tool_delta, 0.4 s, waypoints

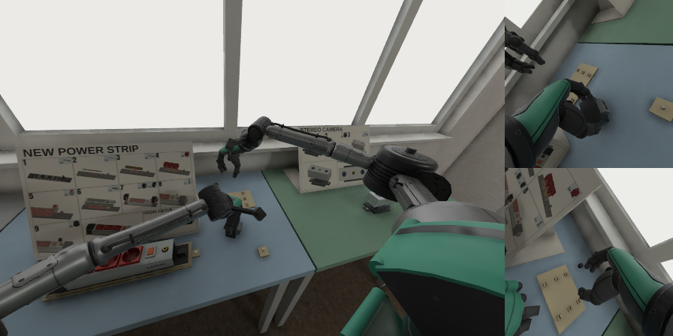R -55 364 514, 0 100 0, -79 0 62, 42, tips 15 18 124, 23 75 126, 6 75 125, -10 40 66, -22 39 59. L -24 469 366, 0 100 0, -20 0 -98, 53, tips 15 -13 124, 24 -80 125, 7 -80 125, -10 -40 61, -21 -39 55. Base. Camera 508, 5 55 83, 100 -9 0

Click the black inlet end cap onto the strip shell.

R500500500500500500499t500500500i500501500m500500500r500500500l500500499 L496505491500500498485t502477496i499513498m500512497r500500497l500499497
